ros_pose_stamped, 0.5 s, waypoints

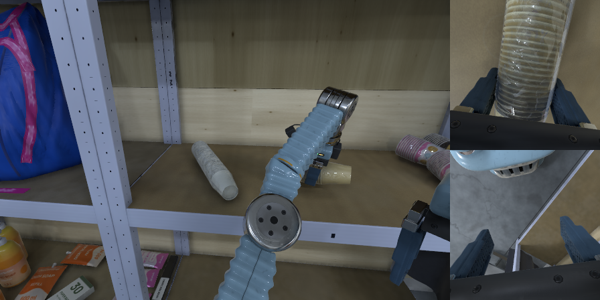R 309 47 145, 0 0 -100, 0 100 0, 94. L 611 386 62, 20 25 -95, 86 42 29, 70. Camera 31 74 368, 58 73 -36, 78 -62 0
right_pose: {position: {x: 0.3093, y: 0.0474, z: 0.1450}, orientation: {x: 0.000, y: 1.000, z: 0.000, w: 0.000}}
right_gripper: {position: 0.0940}
left_pose: {position: {x: 0.6106, y: 0.3861, z: 0.0617}, orientation: {x: 0.514, y: 0.842, z: 0.162, w: 0.020}}
left_gripper: {position: 0.0698}

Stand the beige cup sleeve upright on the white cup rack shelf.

right_pose: {position: {x: 0.3092, y: 0.0475, z: 0.1450}, orientation: {x: 0.000, y: 1.000, z: 0.000, w: 0.001}}
left_pose: {position: {x: 0.6053, y: 0.3830, z: 0.0905}, orientation: {x: 0.444, y: 0.874, z: 0.121, w: 0.153}}
left_gripper: {position: 0.0651}
